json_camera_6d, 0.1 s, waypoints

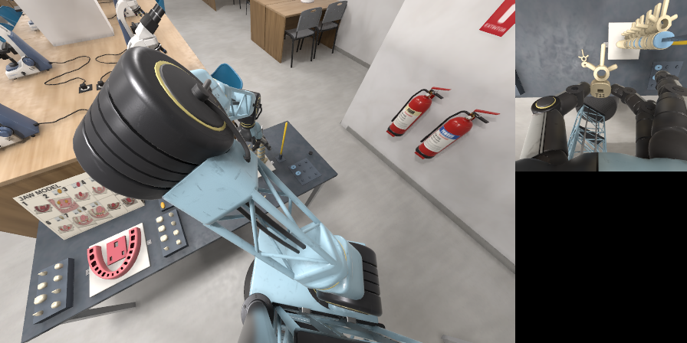R -44 -107 843, -3 48 88, 91 -36 22, 33, tips 0 -30 175, 30 99 175, 0 26 178, -30 99 175. Camera 997, 0 -54 -84
{"arm": {"position": [-0.044, -0.107, 0.843], "rotation": [-0.421, -0.803, 0.422, 0.907, -0.359, 0.221], "gripper": 0.033, "thumb": [0.000, -0.030, 0.175], "index": [0.030, 0.099, 0.175], "middle": [0.000, 0.026, 0.178], "ring": [-0.030, 0.099, 0.175]}}

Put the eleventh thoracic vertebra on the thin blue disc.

{"arm": {"position": [-0.025, -0.153, 0.825], "rotation": [-0.475, -0.765, 0.436, 0.880, -0.409, 0.240], "gripper": 0.019, "thumb": [0.000, -0.018, 0.172], "index": [0.030, 0.099, 0.175], "middle": [0.000, 0.006, 0.171], "ring": [-0.030, 0.099, 0.175]}}
